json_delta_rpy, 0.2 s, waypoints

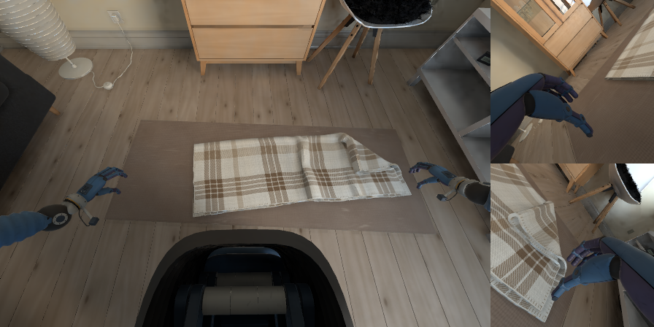R 558 -872 164, 14 -6 -99, 98 13 13, 65, tips 15 2 143, 23 82 142, 6 82 142, -10 82 138. L 520 560 234, 40 -14 -91, -85 31 -42, 65, tips 15 -2 143, 23 -82 142, 6 -82 142, -11 -83 137. Camera 275 -1 981, 42 -1 -91, -1 -100 0

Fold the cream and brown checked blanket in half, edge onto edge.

{"right": {"position": {"x": -10.2, "y": 5.0, "z": -5.0}, "rotation": {"roll": 1.7, "pitch": -3.9, "yaw": -4.6}, "thumb": {"thumb_x": -0.1, "thumb_y": -0.2, "thumb_z": -0.1}, "index": {"index_x": 0.0, "index_y": -0.1, "index_z": 0.0}, "middle": {"middle_x": 0.0, "middle_y": 0.1, "middle_z": 0.0}, "ring": {"ring_x": 0.0, "ring_y": 0.1, "ring_z": 0.0}}, "left": {"position": {"x": 0.6, "y": 0.2, "z": 0.2}, "rotation": {"roll": -0.1, "pitch": 0.0, "yaw": 0.0}, "grip": 0.57, "thumb": {"thumb_x": 0.1, "thumb_y": 0.9, "thumb_z": -0.4}, "index": {"index_x": -0.8, "index_y": -0.6, "index_z": -0.6}, "middle": {"middle_x": 0.5, "middle_y": -0.5, "middle_z": 0.0}, "ring": {"ring_x": 0.1, "ring_y": -0.3, "ring_z": -0.2}}}
